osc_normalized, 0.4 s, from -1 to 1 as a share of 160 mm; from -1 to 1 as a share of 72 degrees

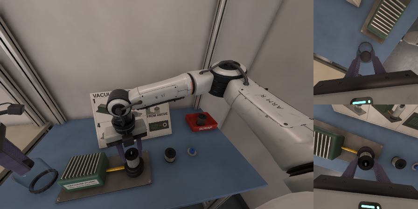R 413 -33 106, 0 0 -100, -2 -100 0, 53. L 491 313 155, 0 0 -100, -90 -43 0, 39. Base. Camera 152 -34 520, 77 -32 -56, -39 -92 0

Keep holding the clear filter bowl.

[0.000, 0.000, 0.004, 0.000, 0.000, 0.000, -0.24, 0.000, 0.000, 0.000, 0.000, 0.000, 0.000, 1.00, 0.000, 0.000, 0.000]
